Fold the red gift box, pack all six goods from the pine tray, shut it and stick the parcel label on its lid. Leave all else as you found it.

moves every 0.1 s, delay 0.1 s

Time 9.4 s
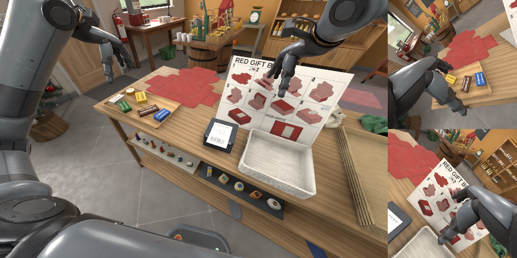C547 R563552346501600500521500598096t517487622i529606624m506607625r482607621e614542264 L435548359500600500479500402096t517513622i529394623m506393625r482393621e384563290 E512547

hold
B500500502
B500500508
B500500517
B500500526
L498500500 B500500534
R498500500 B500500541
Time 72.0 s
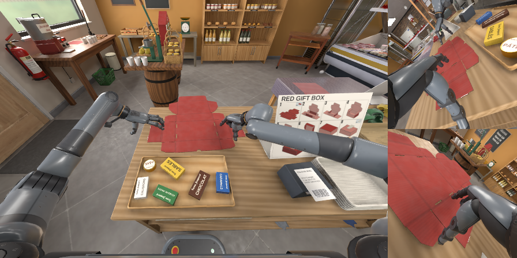C546 R545627370497600503462496592070t516488622i529605624m506544575r487540567e613563276 L434626366517598503402518487096t517537606i532371606m506369607r480370604e395591280 E500546

R518497524495513497500 L460495478500496490500
R514502529495513498500e484501521 L460498477501497489500e484500474
R511506535495513498500 L461500477502498489500
R510507537496512498500 L463501479502498489500
R509507534497510499500 L466500481501498489500
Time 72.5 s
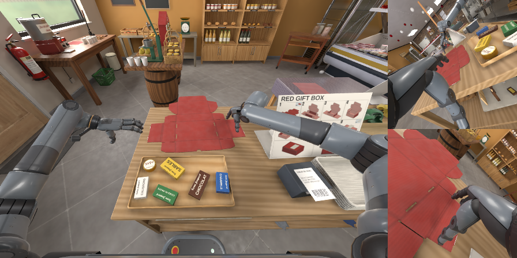C546 R553628387500600492486508599071t517487622i529605624m506544575r487540567e604564287 L412624354536593508409537482096t517537606i532371606m506369607r480370604e385592264 E500546

R506510523498506499500 L472500485501499492500
R503513511 L480500489501499495500
R501510503501501500500 L490500493500499497500
hold
hold
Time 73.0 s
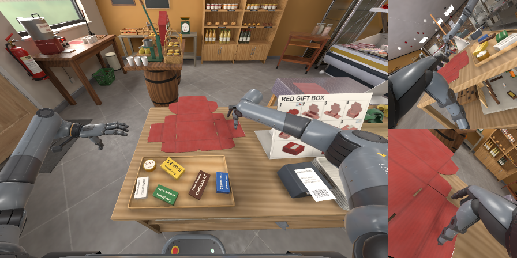C546 R555633395500599489494511599071t517487622i529605624m506544575r487540567e596568294 L401624348546588511414548481096t517537606i532371606m506369607r480370604e383593258 E500546

hold
hold
hold
R500499499
R500499498
R500499499
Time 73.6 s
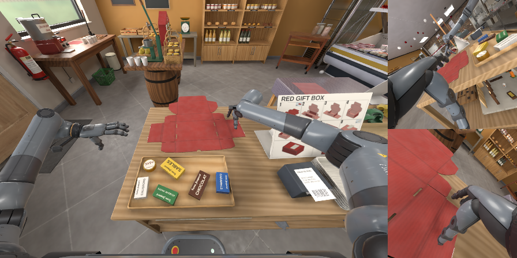C546 R555633395500599490494510599071t517487622i529605624m506544575r487540567e596568294 L402624348546588510414547480096t517537606i532371606m506369607r480370604e383593258 E500546

hold
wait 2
Li500500501
Lt500496504i499505506m500513504r501506504
Lt500488510i499512511m500554504r504538511
Lt500482513i498520515m500578482r507578492
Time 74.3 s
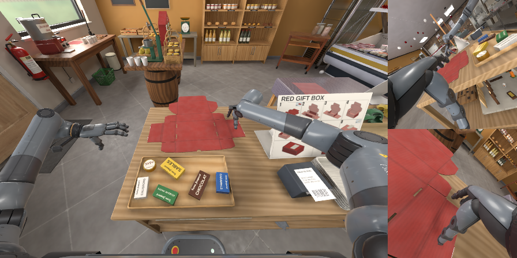C546 R555633394500599490494510599071t517487622i529605624m506544575r487540567e596567294 L402624348546588510414547480096t517535608i531373610m506378610r480374607e383593258 E500546

Lt500481511m500566467r506578463
Li499509505m500533467r503548453
Lt500493503i499508503m500510483
Lm500502493
Lm500502496
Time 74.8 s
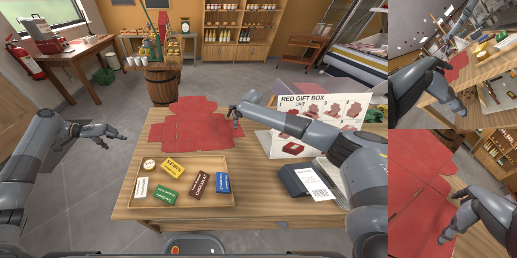C546 R555633394500599490494510599071t517487622i529605624m506544575r487540567e596567294 L402624348546588510414547480072t517514622i529395624m506455578r487460569e383593258 E500546

R501501499 Lr500500499
R500504498500500499500 Lm500501499
R500507498
R499506499500499499500
R499504500
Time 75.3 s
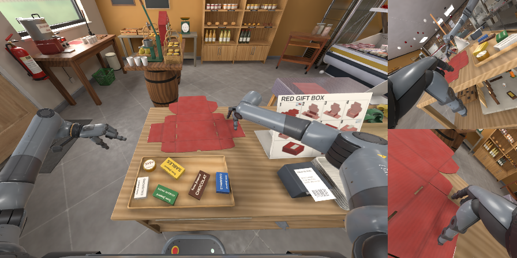C546 R555635394501599490494510599071t517487622i529605624m506544575r487540567e596568294 L402624348546588510414547480069t517513622i529399625m506456575r487460567e383593258 E500546

R498503500500500500500
R497502499
R496501499
R496501500
hold
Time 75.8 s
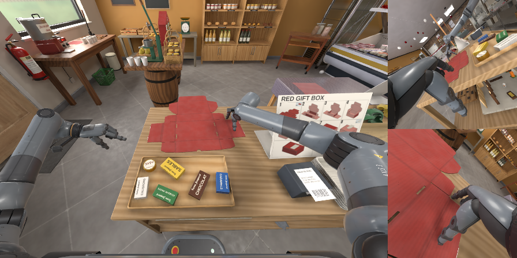C546 R554636394502599490494510599071t517487622i529605624m506544575r487540567e596569294 L402624348546588510414547480069t517513622i529399625m506456575r487460567e383593258 E500546

hold
hold
R498500499
R495500499
R491500499
R488500498
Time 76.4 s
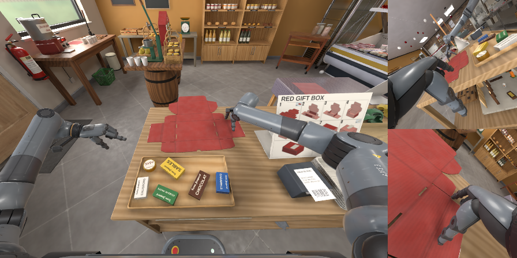C546 R552636394502599490494510599071t517487622i529605624m506544575r487540567e595569294 L402624348546588510414547480069t517513622i529399625m506456575r487460567e383593258 E500546

R487500498
R488500499
R488500499
R489500498e496498503
R488500498e496498503
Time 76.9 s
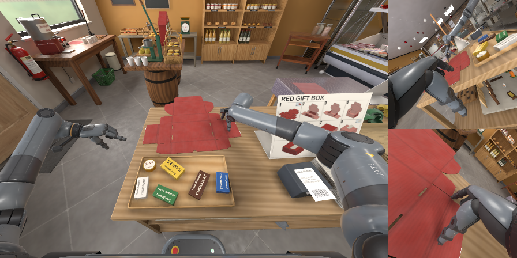C546 R545636393502599490494510599071t517487622i529606624m506544575r487540567e593570295 L402624348546588510414547480069t517513622i529399625m506456575r487460567e383593258 E500546

R487500498e496500504
R487500498
R487500499i500499500
R488500499
R489500498
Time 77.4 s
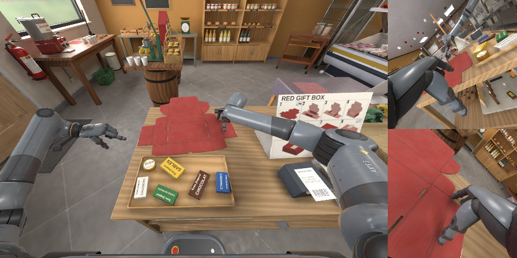C546 R538635392502599490494510599070t517487622i529605624m506544575r487540567e590570298 L402623348546588510414547480069t517513622i529399625m506456575r487460567e383593258 E500546

R489500498
R490500499
R492501499
R494501499
hold
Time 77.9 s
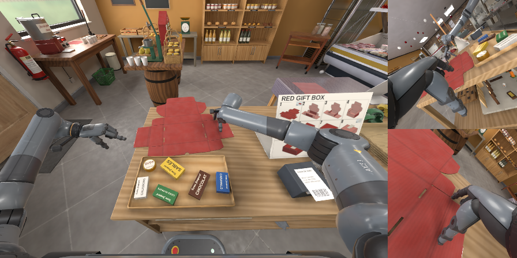C546 R533635391502599490494510599071t517487622i529605624m506544575r487540567e588571299 L402623348546588510414547480069t517513622i529399625m506456575r487460567e383593258 E500546

R499500499
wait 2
Ri500499500
Ri500497501
Ri500496501
Ri500495501
Ri500495501
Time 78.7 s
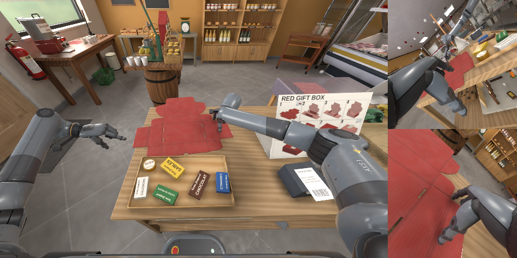C546 R533635391502599490494510599070t517487622i529603624m506544575r487540567e588571299 L402623348546588510414547480069t517513622i529399625m506456575r487460567e383593258 E500546

Ri500495501
Ri500495502
Ri500494502
Ri500494502
hold
hold
